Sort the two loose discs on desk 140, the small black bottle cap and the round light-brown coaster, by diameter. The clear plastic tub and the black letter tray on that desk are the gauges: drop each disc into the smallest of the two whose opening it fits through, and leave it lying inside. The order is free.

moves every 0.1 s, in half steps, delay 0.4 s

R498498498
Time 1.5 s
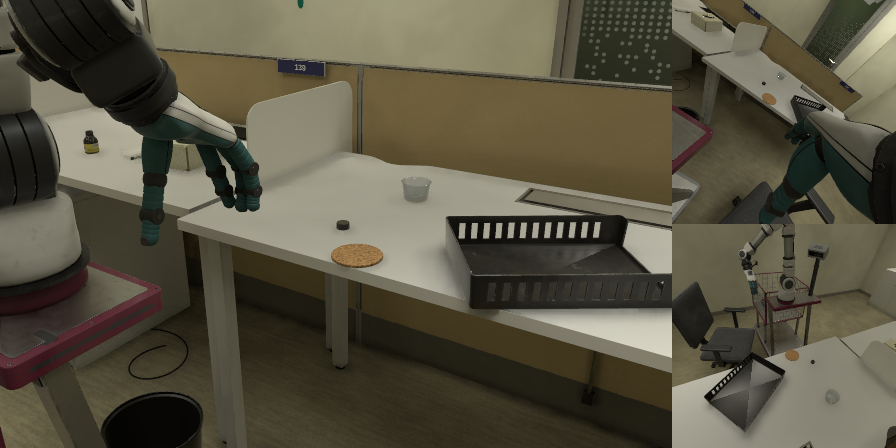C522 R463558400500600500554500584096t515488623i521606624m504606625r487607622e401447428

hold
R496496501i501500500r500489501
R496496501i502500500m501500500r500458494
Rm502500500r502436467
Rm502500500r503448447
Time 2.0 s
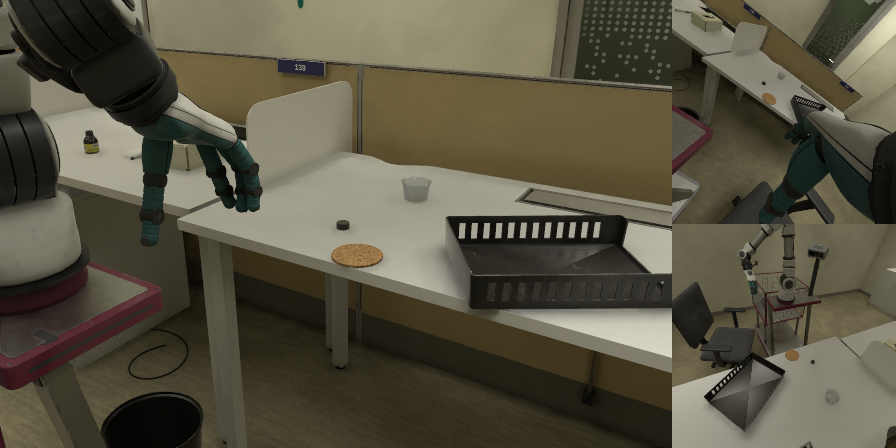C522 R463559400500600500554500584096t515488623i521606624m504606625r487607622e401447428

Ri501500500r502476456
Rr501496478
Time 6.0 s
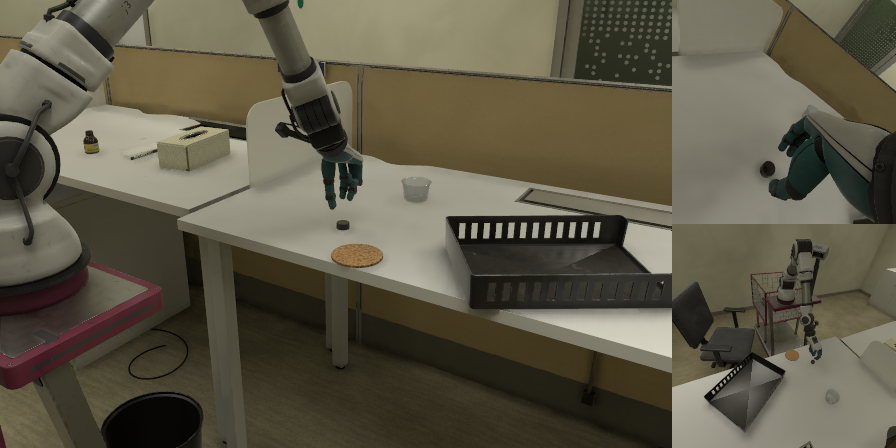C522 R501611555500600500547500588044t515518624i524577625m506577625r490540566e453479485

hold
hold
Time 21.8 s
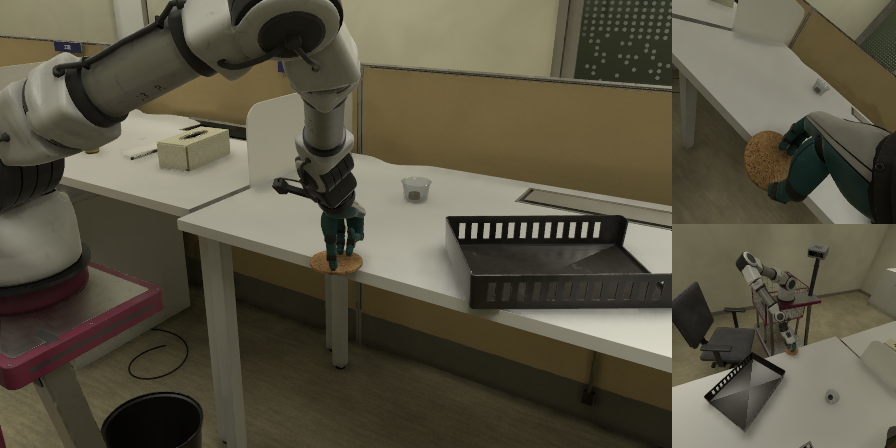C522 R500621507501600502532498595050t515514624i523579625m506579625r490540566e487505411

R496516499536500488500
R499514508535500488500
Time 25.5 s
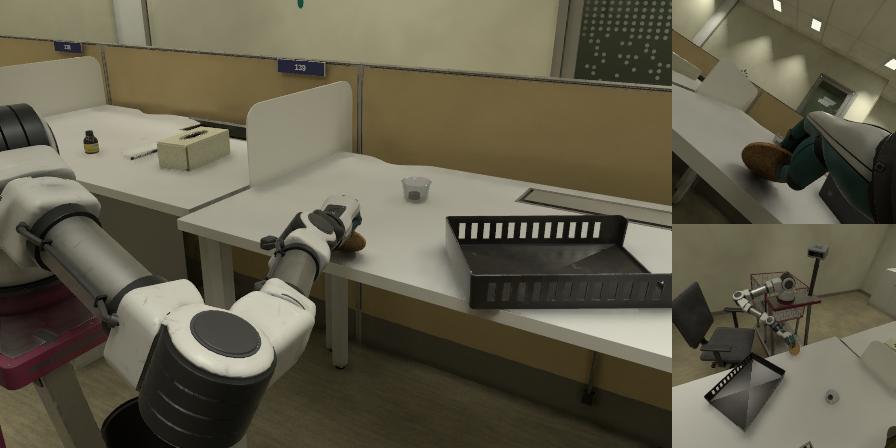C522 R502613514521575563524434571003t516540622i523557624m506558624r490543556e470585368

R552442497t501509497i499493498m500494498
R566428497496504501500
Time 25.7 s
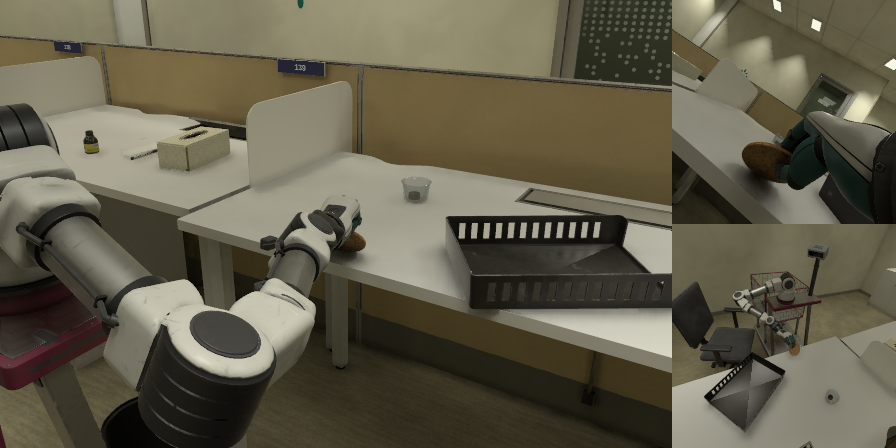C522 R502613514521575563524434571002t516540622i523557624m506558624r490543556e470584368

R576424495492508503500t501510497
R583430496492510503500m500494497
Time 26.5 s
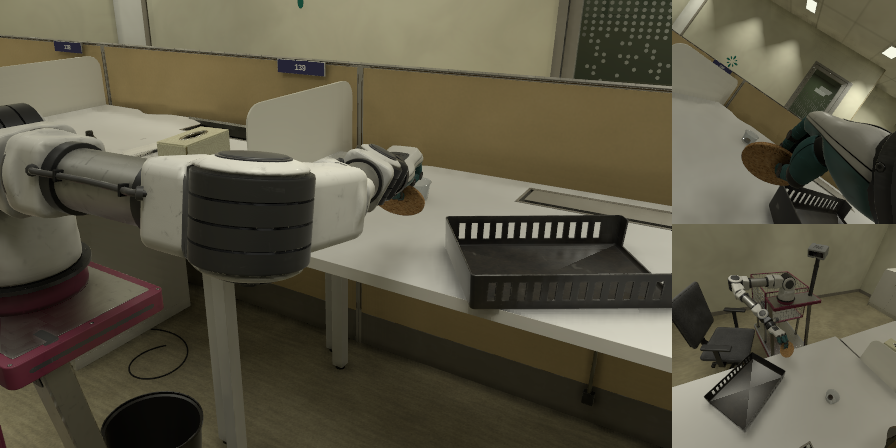C522 R534589513522581554533442574001t516540623i523557625m507557624r490543556e483541377

R607494494487514504500
R605496495489514506500
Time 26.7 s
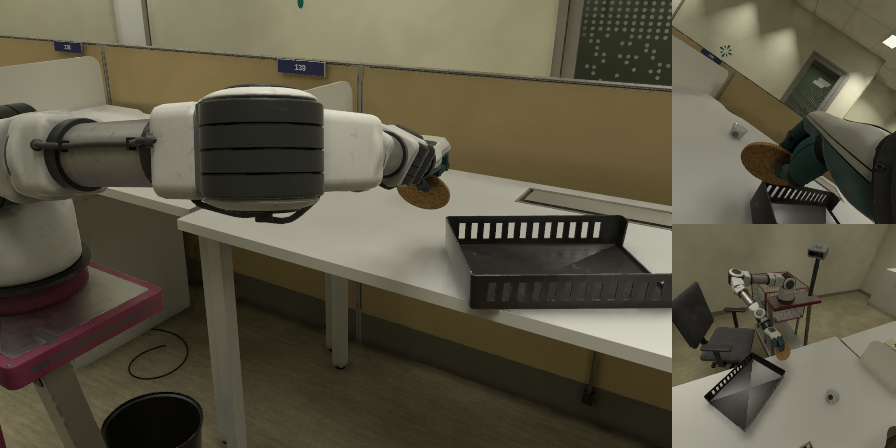C522 R545587512523584549539446575001t516540623i524556625m507557624r490543556e485530383

R607502494489514506500e519450616
R601514495488514504500e521474616
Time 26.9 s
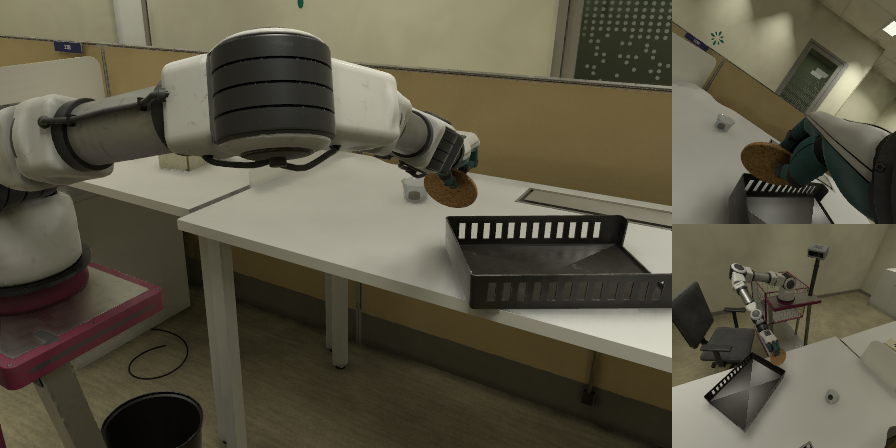C522 R555586512523586545543449575001t516540623i524556625m507557624r490543556e486526388

R590536495490512502500e525512603
R574558496492510501500e529544578
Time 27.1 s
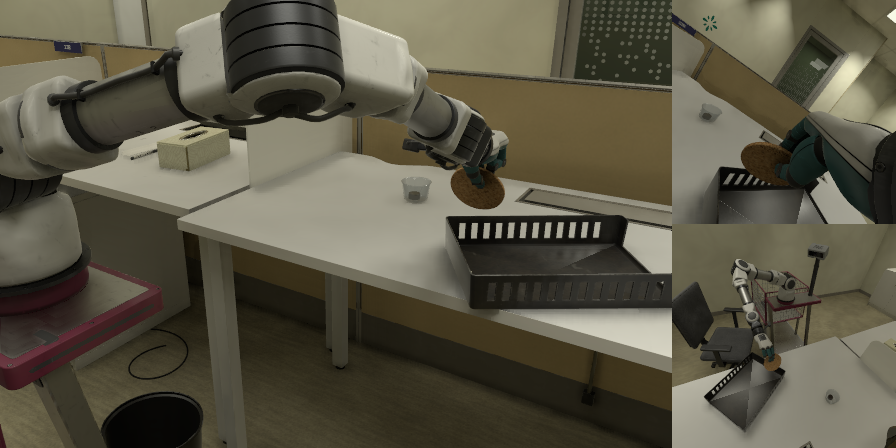C522 R570586511523589539549455575001t516540623i524556625m507557624r490543556e488514404

R544570497494506501500e527560540
R520570497
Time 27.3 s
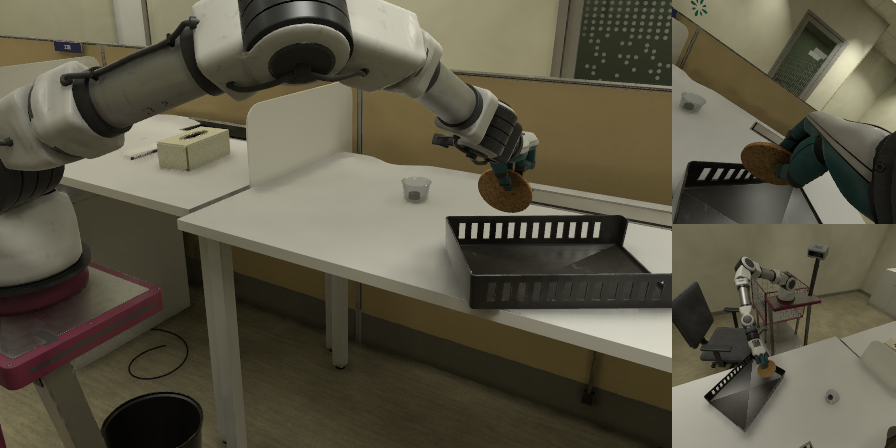C522 R578587511523591536552458574001t516540623i524556625m507557624r490543556e489511410

R506550497
R493532493t500507498i499496499m499496499
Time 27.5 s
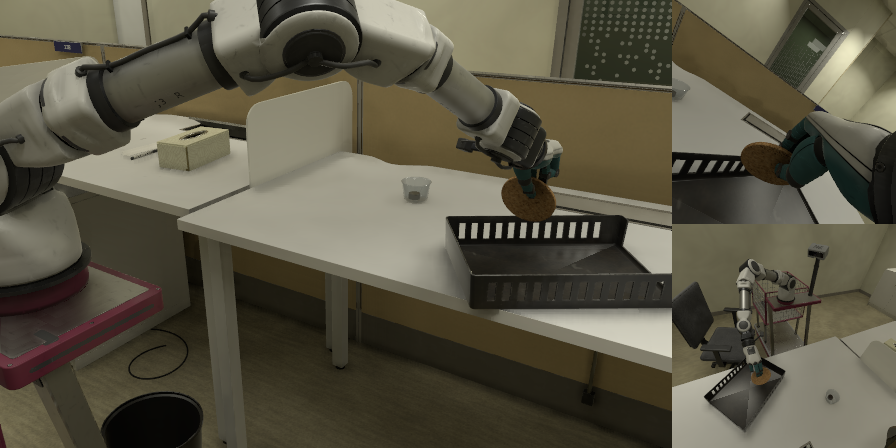C522 R588592510523592532555461574001t516540623i524556625m507557624r490543556e492512422

R480526479t500501500i500499500m500499500
R475526470t500498500i500502500m500502500
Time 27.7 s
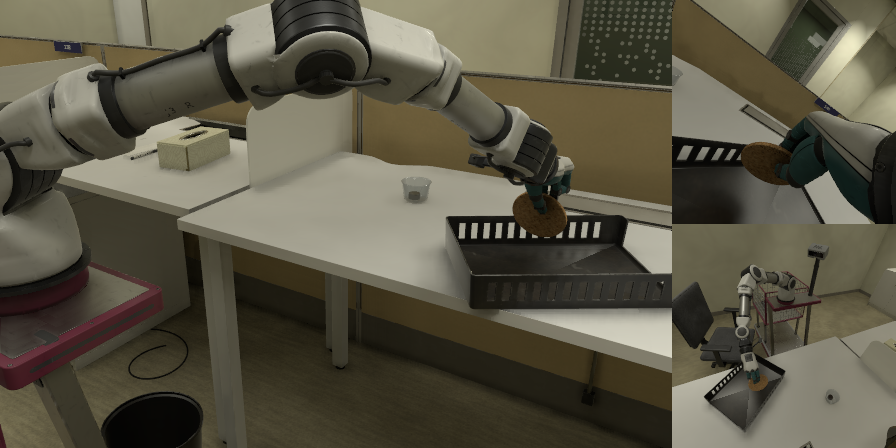C522 R593602510523593530557463573001t516540623i524556625m507557624r490543556e496520427

R475526470t500496500i500504500m501504500
R478528477t500500499i500501499m500501499
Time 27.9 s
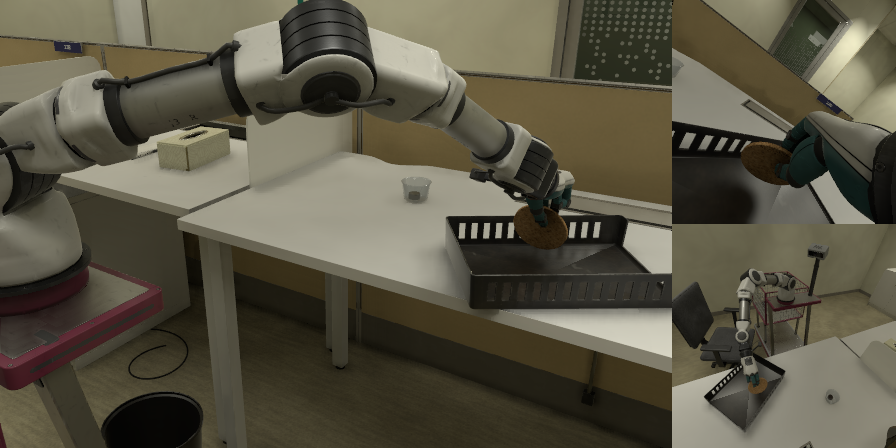C522 R593605510523593529557463573001t516540623i524556625m507557624r490543556e496522427

R483528481t500499500i500502500m500502500
R485528484t500489501i500510500m500510500r500499503
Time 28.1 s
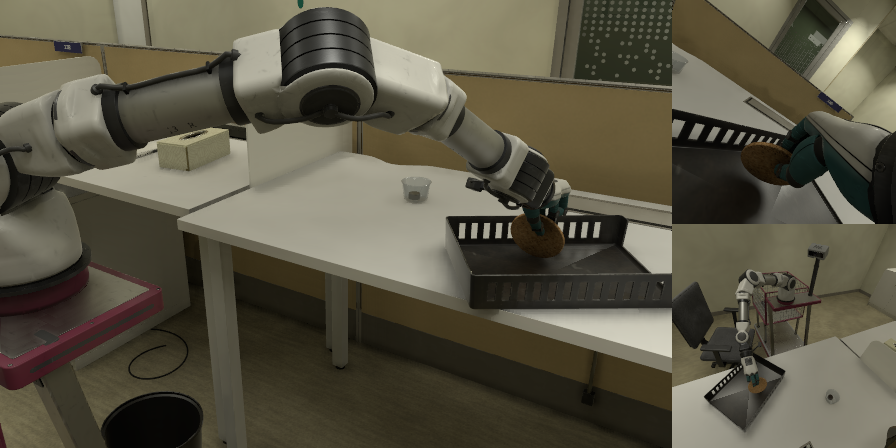C522 R590609506523593529557462573004t516539623i524557625m507558625r490543556e496526420

R488520490t499484501i500513500m500513500r500499505
R491516493t499484501i500513500m499511500r500499505
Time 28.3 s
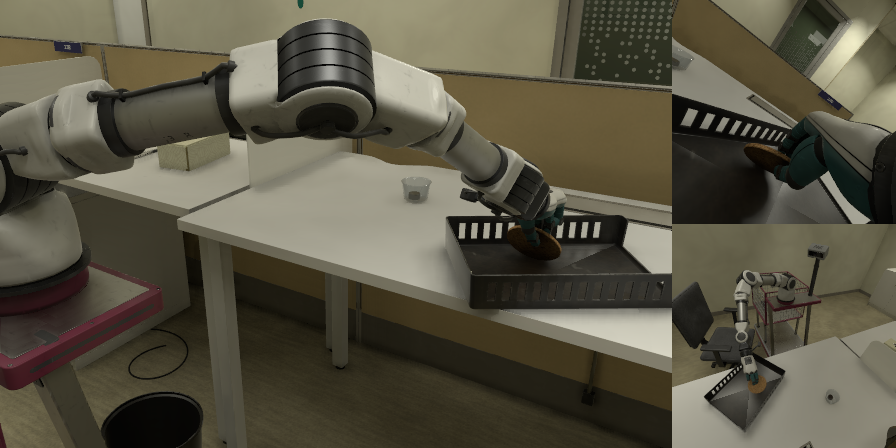C522 R588612504524593529557462573008t516537623i524559625m507560625r490543556e496528416

Rt499492500i500506500m499505500r500499506
Rt500498500i500501500r500499505
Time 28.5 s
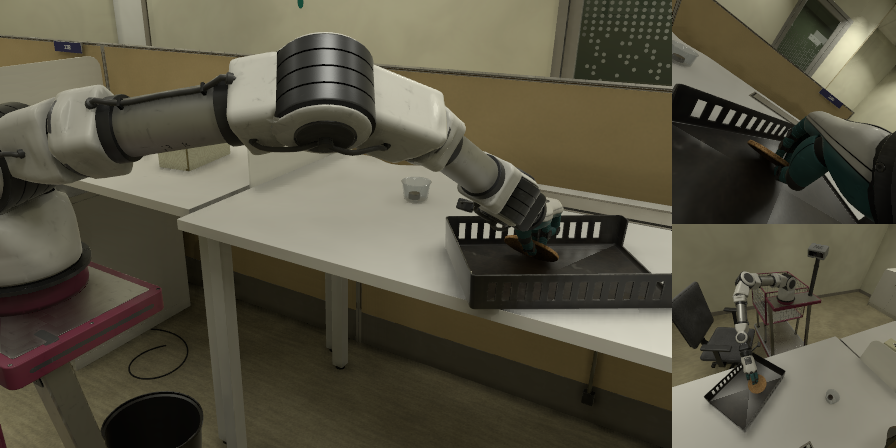C522 R587615502524593529557462573010t516536623i524561625m507561625r490543556e496530414

Ri500498500r500499504
Rt500501500
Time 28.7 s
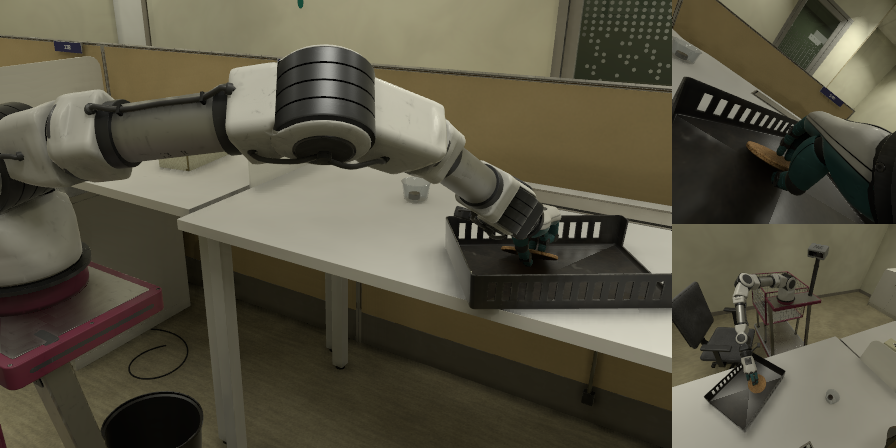C522 R586618501523593529557462573029t515525624i524570625m507570625r490542559e496533411

Rr500500501
hold
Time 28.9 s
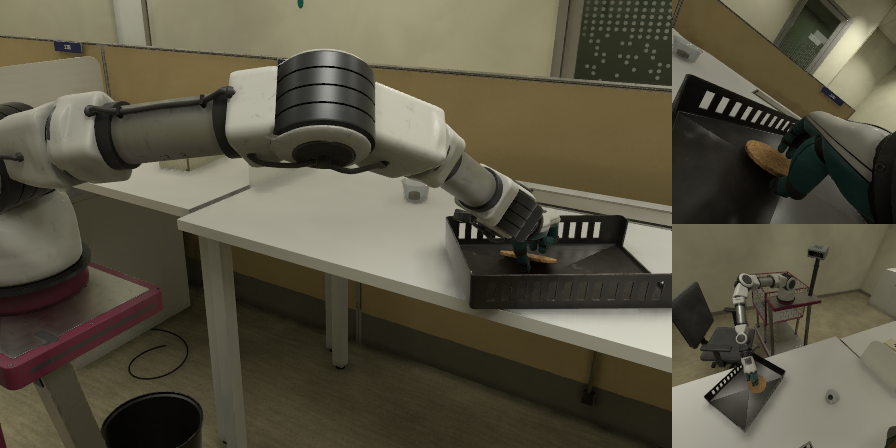C522 R586618501523593529557462573038t515520624i524574625m506573625r490541564e496533411

hold
hold
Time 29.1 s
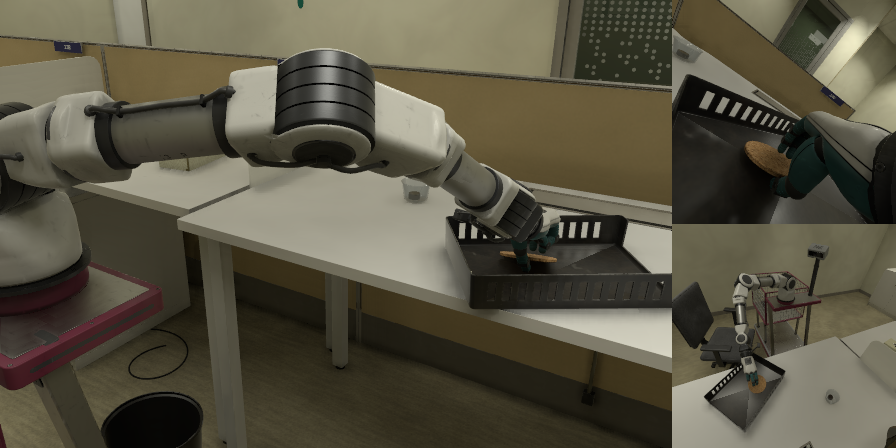C522 R586618501523593529557462573037t515521624i524572625m506573625r490540565e496533411

R493494493t500498500i500503500m500502500
R488494488t500495500i500506500m500505500
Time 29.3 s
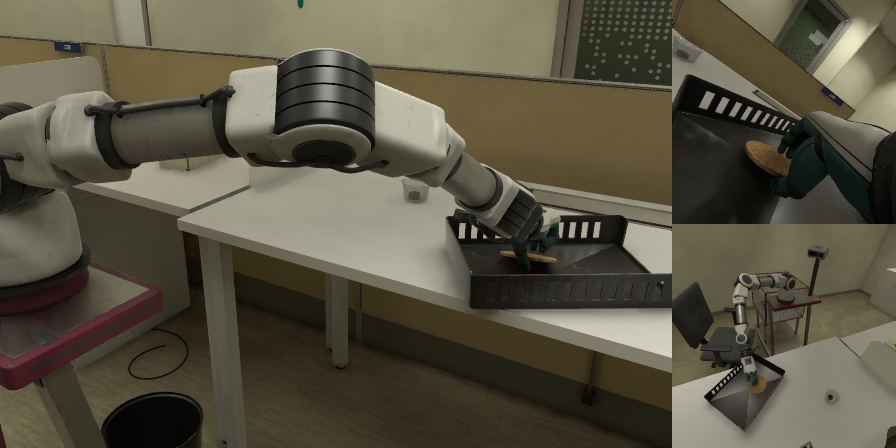C522 R586618501523593529557462573036t515521624i524572625m506573625r490540566e496533411

R485492482
R483490483t500494500i500506500m500506500
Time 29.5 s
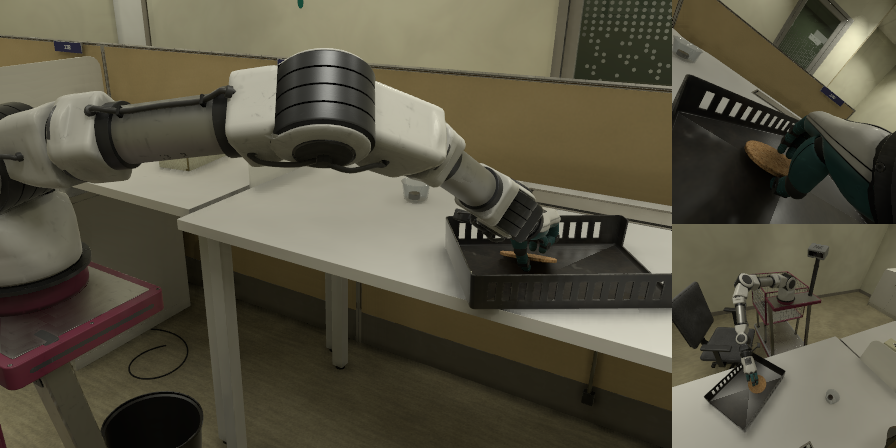C522 R586618501523593529557462573036t515521624i524572625m506573625r490540566e496533411

R483478483t500495500
R486464486t500494500i500505500m500505500
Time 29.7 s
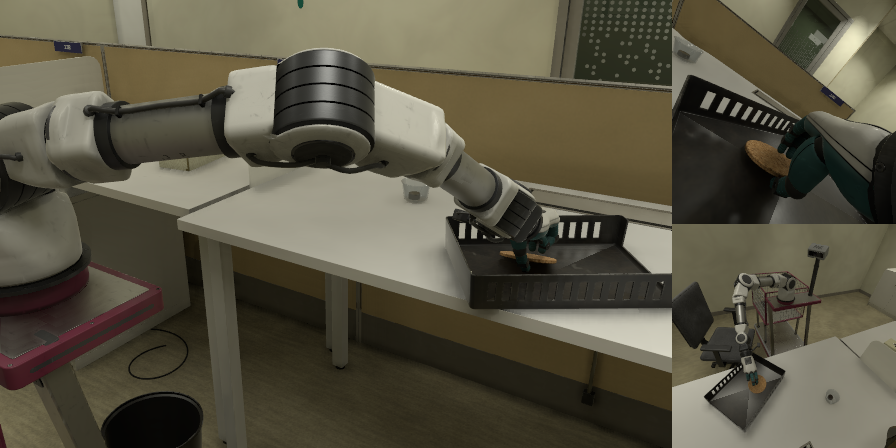C522 R585618500523593529557463573038t515520624i524573625m506573625r490540566e496533410

R488444488t500495500i500505500m500505500
R490430489t500495500i500505500m500505500
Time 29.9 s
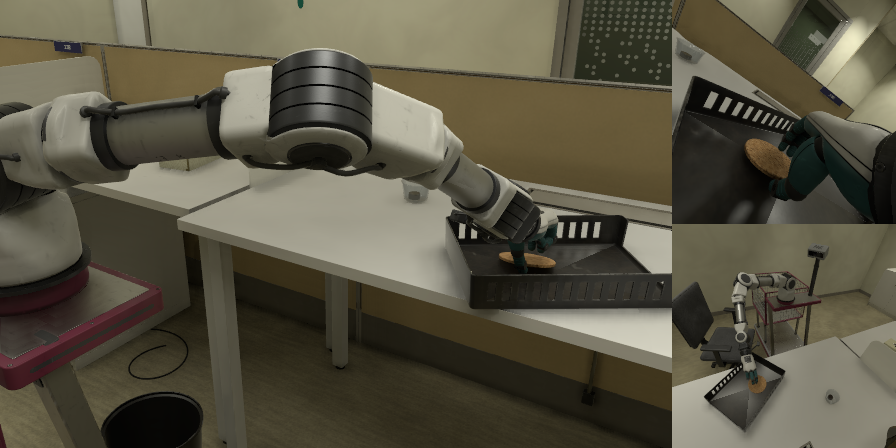C522 R583617498523593529557462573047t515516624i524578625m506578625r490540566e495533406

R490418489t500493500i500507500m500507500
R486414488
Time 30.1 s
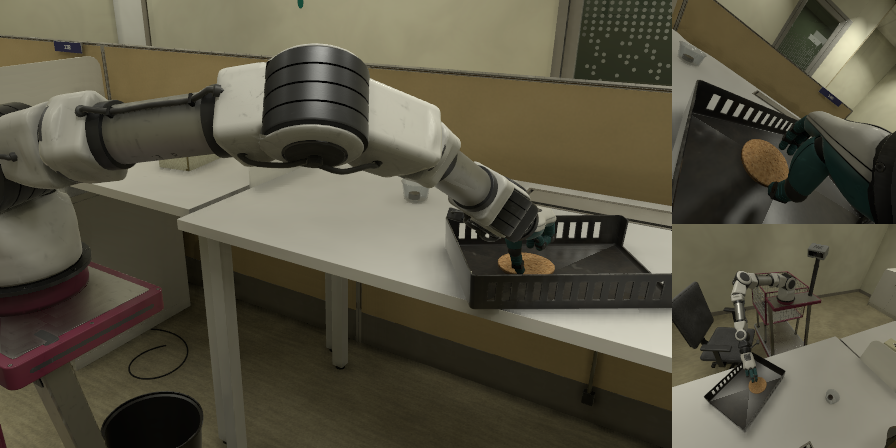C522 R582614496524593529557462573053t515513624i524580625m506581625r490540566e494530404

R485428484
R485446484
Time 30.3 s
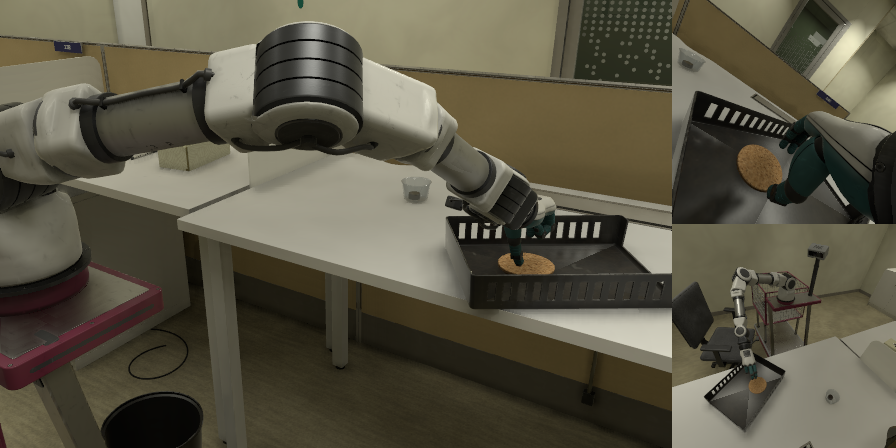C522 R581609495524593529557462573058t515511624i524583625m506583625r490540566e493527404

R490464488
R493476493
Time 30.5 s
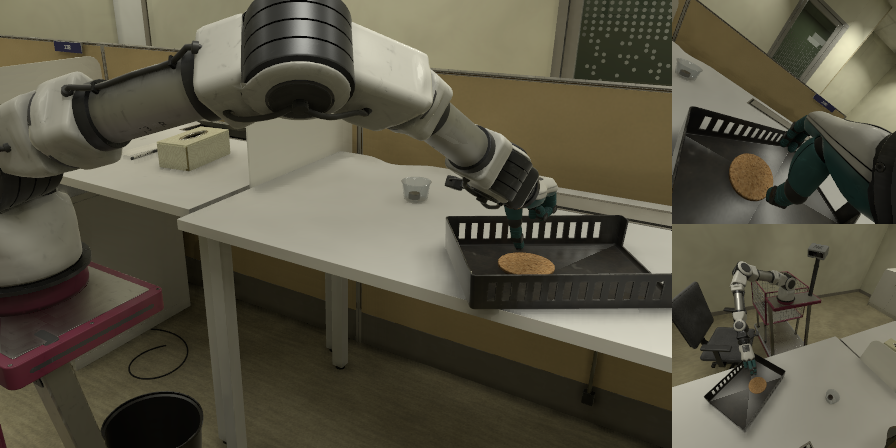C522 R580598494524593529557462573067t515506624i524588625m506588625r490540566e489515404

hold
hold
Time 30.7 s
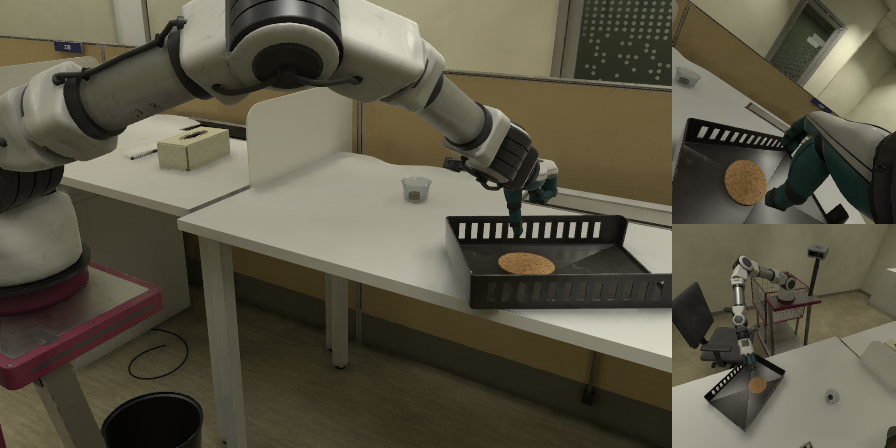C522 R579593493524593529557462573069t515505624i524589625m506589625r490540566e487511404

R498494500
hold
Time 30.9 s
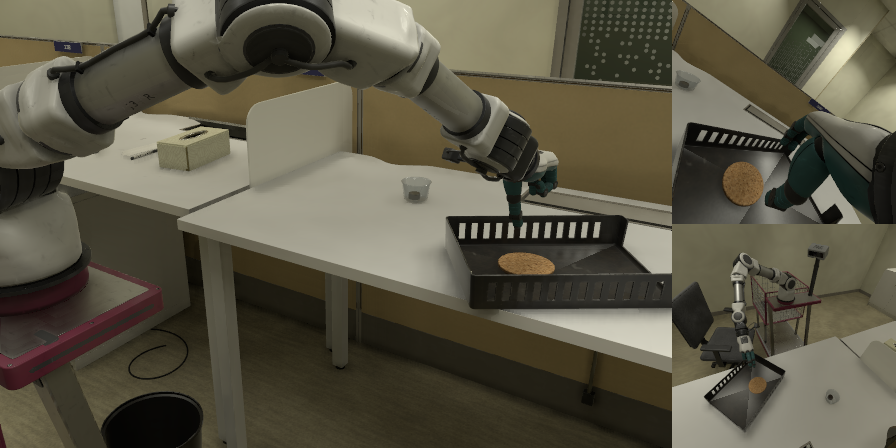C522 R578590491523593529557462573070t515505624i524589625m506589625r490540566e485507404

hold
hold
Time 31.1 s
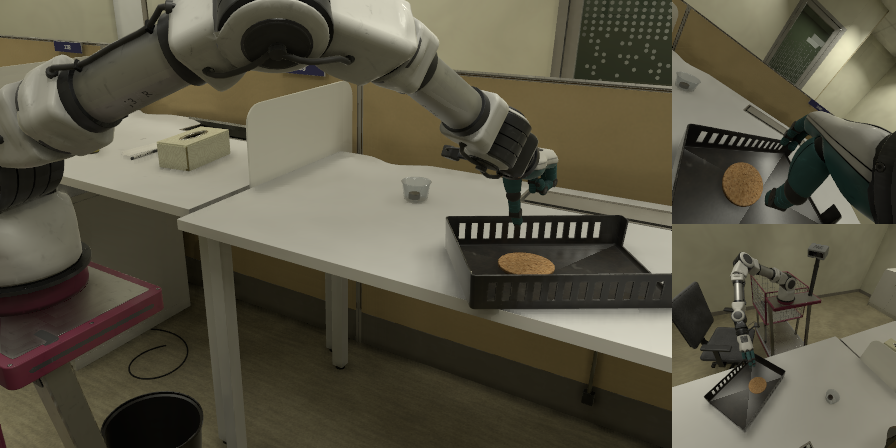C522 R578589491523593529557463573070t515504624i524589625m506589625r490540566e485507404

hold
hold
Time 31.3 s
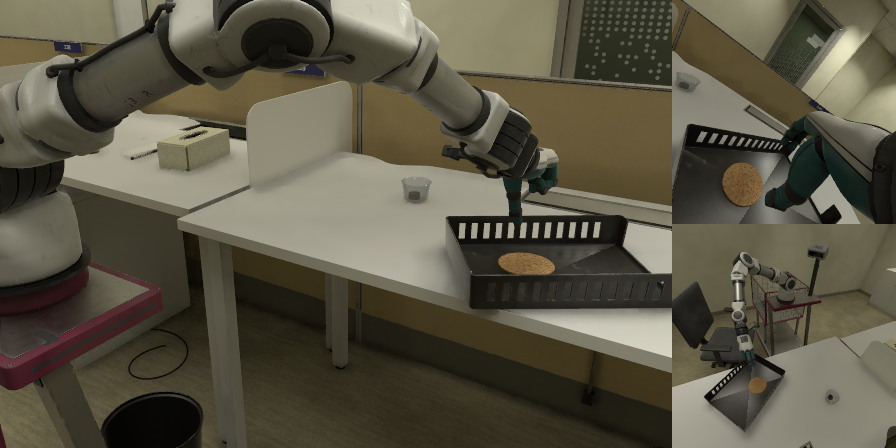C522 R578589491523593529557462573070t515504624i524589625m506589625r490540566e485507404

hold
hold
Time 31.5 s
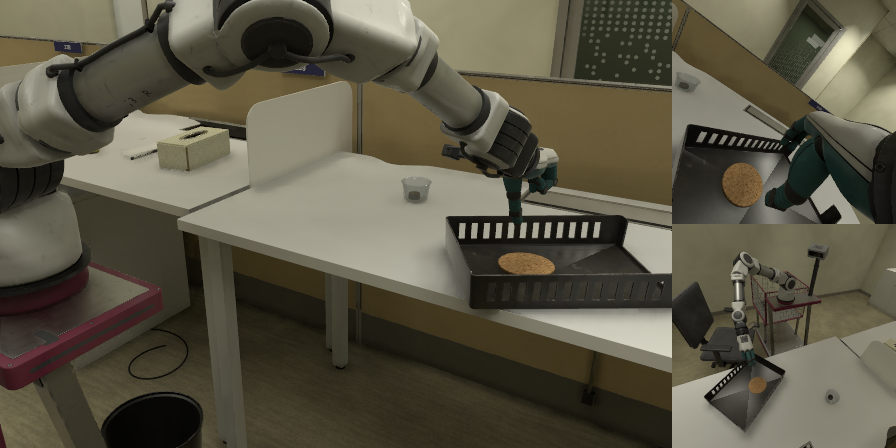C522 R578589491523593529557462573070t515504624i524589625m506589625r490540566e485507404

hold
hold
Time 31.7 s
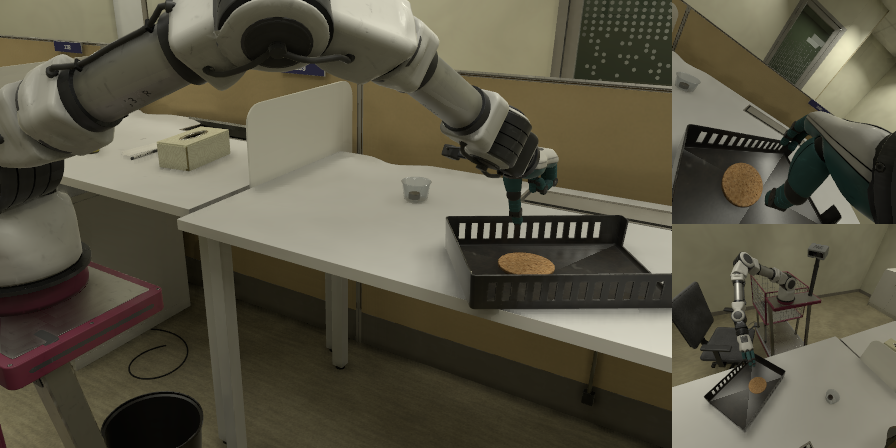C522 R578589491523593529557462573070t515504624i524589625m506589625r490540566e485507404

hold
hold
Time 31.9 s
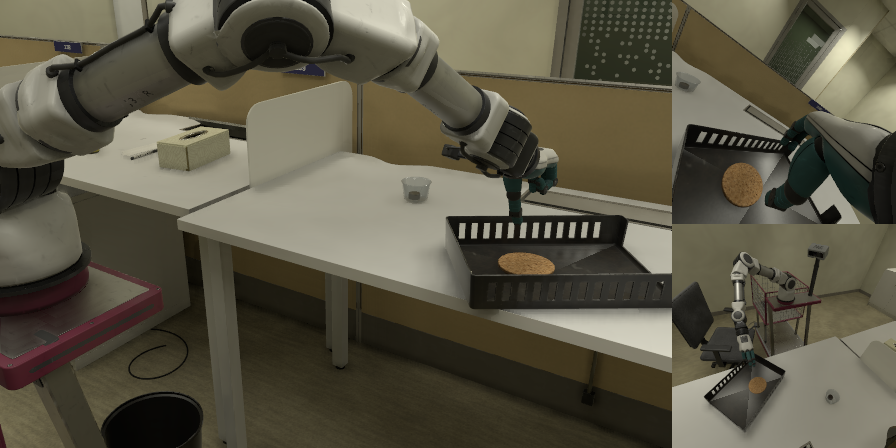C522 R578589491523593529557462573070t515504624i524589625m506589625r490540566e485507404

hold
hold
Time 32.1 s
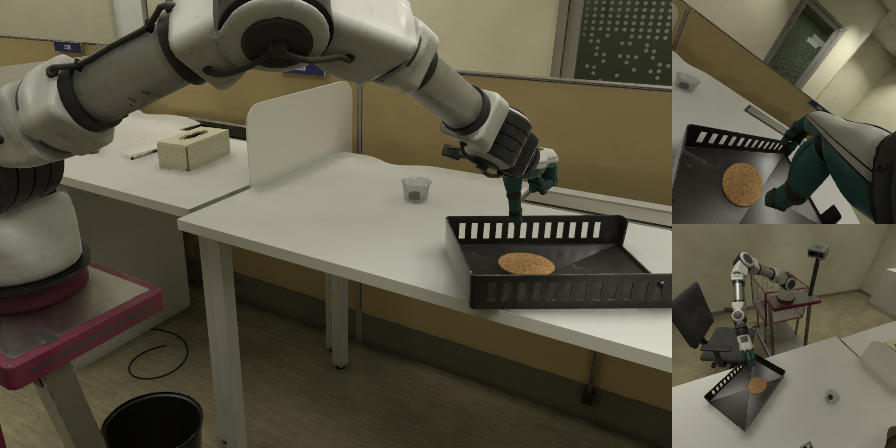C522 R578589491523593529557462573070t515504624i524589625m506589625r490540566e485507404

done
